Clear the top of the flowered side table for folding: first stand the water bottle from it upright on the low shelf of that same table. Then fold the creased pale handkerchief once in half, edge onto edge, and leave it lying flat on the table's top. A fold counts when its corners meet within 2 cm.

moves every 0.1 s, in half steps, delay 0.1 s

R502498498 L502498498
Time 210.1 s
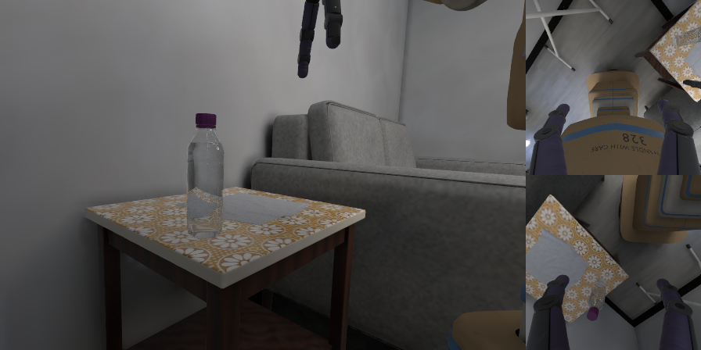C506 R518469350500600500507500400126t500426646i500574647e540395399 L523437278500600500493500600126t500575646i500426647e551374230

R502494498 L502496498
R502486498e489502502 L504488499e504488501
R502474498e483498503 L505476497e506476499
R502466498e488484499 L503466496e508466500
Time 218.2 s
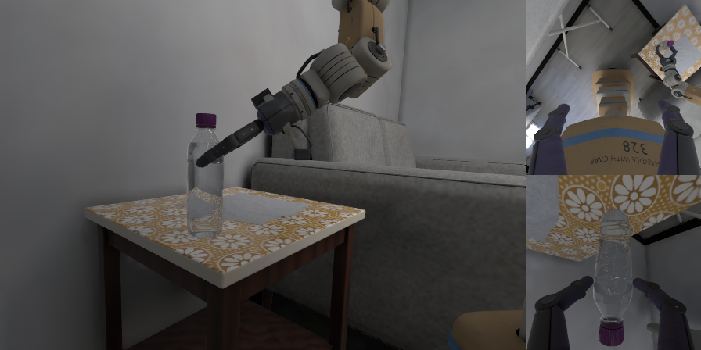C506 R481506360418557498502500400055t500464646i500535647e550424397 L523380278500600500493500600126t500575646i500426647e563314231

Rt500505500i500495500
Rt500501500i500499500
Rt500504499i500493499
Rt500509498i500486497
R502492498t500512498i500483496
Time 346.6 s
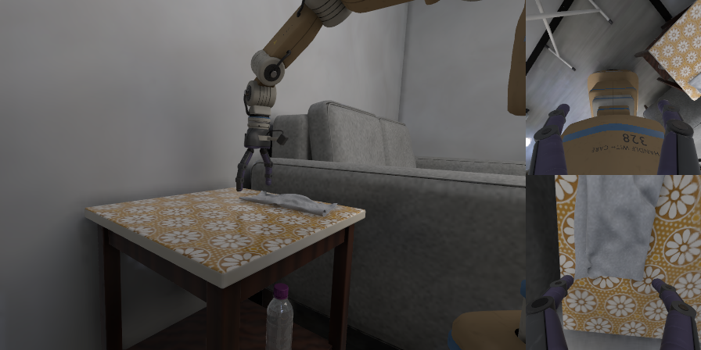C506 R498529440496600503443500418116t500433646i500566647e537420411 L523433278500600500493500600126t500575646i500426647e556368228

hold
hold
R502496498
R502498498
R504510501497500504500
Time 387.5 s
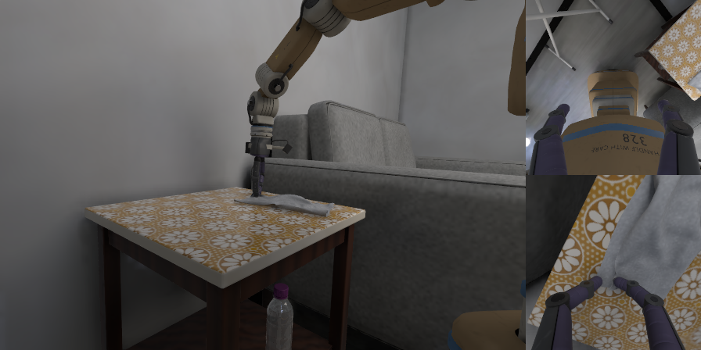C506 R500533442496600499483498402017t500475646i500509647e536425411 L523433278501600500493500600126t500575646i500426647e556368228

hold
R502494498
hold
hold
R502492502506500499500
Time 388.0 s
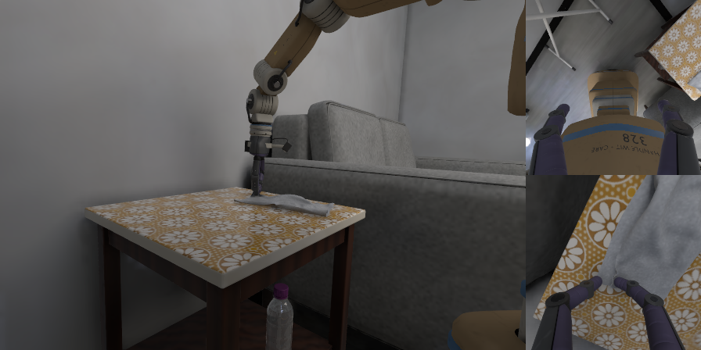C506 R500532442497600502483501402017t500475646i500509647e536423411 L523433278500600500493500600126t500575646i500426647e556368228

R502490509511500498500
R504490511509500498500
R504496511
R502500511
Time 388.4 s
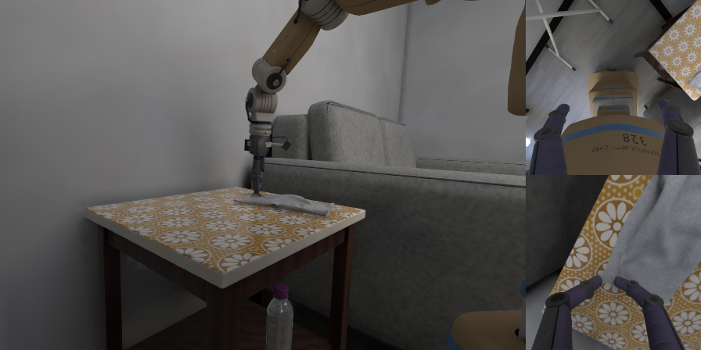C506 R501531445498600507483507402017t500475646i500509647e535422410 L523433278500600500493500600126t500575646i500426647e556368228

R502502511
R503502507
R503502505
hold
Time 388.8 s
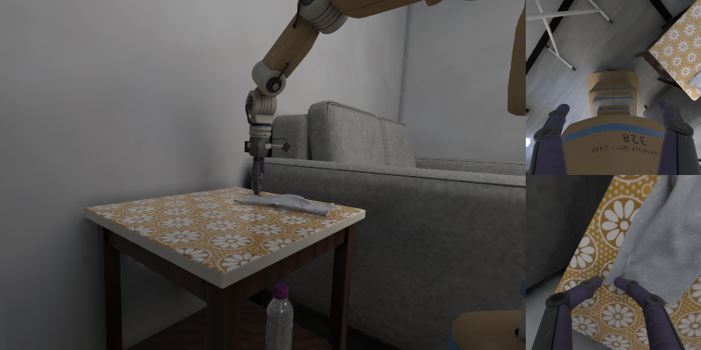C506 R501533447498600507483507402017t500475646i500509647e534424410 L523433278500600500493500600126t500575646i500426647e556368228

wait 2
R502496498
R502498498
R502500498
R502500498
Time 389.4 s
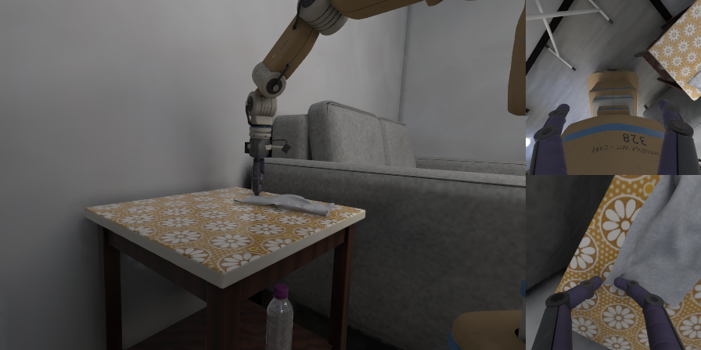C506 R501533447498600507483507402017t500475646i500508647e534425410 L523433278500600500493500600126t500575646i500426647e556368228

R502500498
hold
R502500498
hold
Ri500501501
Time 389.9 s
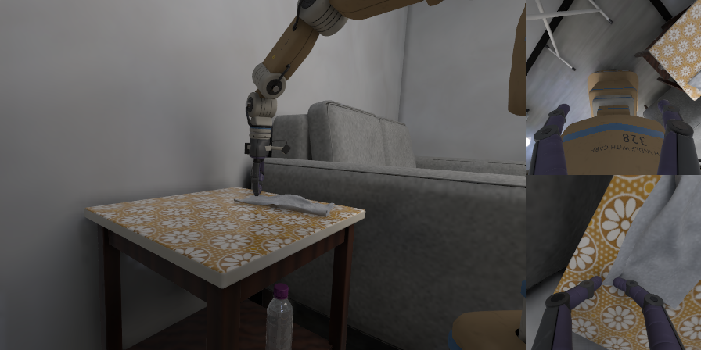C506 R500534447498600507483507402015t500475646i500507646e534425410 L523433278500600500493500600126t500575646i500426647e556368228

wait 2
R502484498
R502474498
R502476498
hold
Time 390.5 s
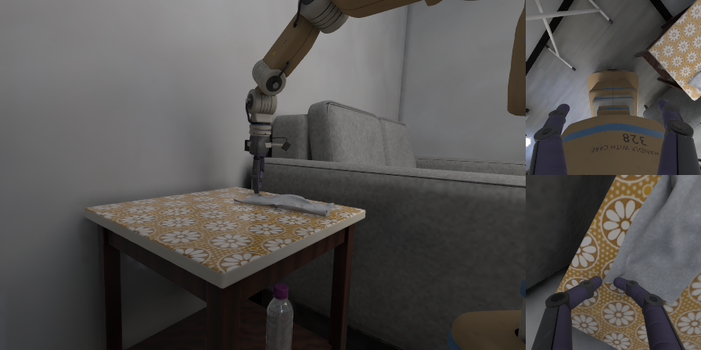C506 R500531447498600507483507402016t500475646i500508647e535423410 L523433278501600500493500600126t500575646i500426647e556368228

hold
hold
R503492496500496500500t500502500i500514500
R505486497500492500500t500496500i500520500
R507482495500490500500
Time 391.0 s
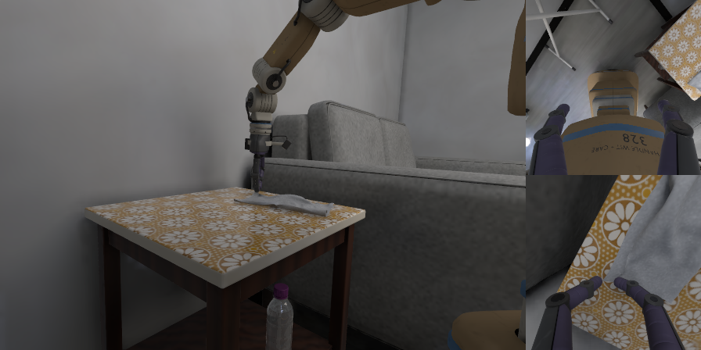C506 R501530447498600507484507402018t500476646i500510647e535422410 L523433278500600500493500600126t500575646i500426647e556368228

R509480494500490500500
R509478494500486500500
R509474494500484500500
R510472492498482500500
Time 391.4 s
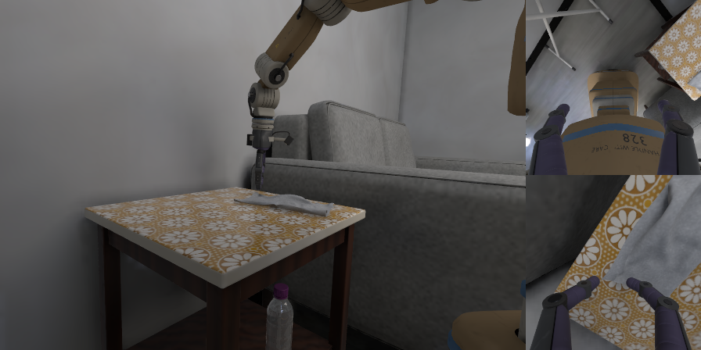C506 R502527446498600507492507401039t500471646i500527647e537418411 L523433278501600500493500600126t500575646i500426647e556368228

R512472490498480500500
R515476489498476500500
R517476487498474500500
R517478485498472500500
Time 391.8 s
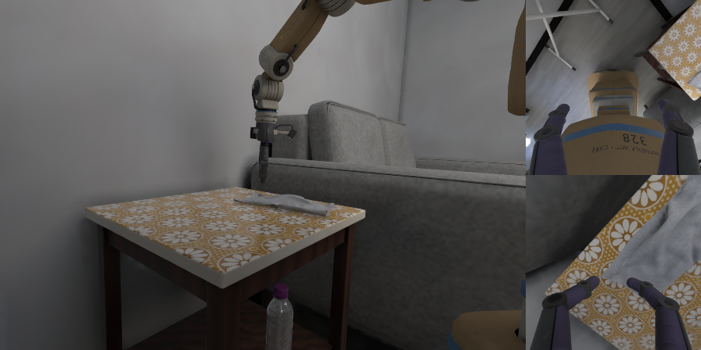C506 R504522444497600505509505401040t500471646i500528647e540412411 L523433278501600500493500600126t500575646i500426647e556368228

R518480481498472500500
R519480479498468500500
R519482477498466500500
R521484478498466498500
